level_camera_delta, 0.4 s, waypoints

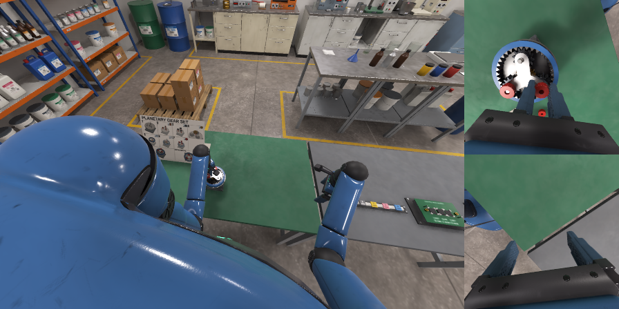R 424 698 289, -2 100 8, 55 -6 84, 94. L -142 797 428, 0 100 0, -79 0 -61, 27. Base. Camera 907, 0 81 59, 100 0 0

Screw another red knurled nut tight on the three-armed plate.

R500500501 L500500501500604500495 B500500500
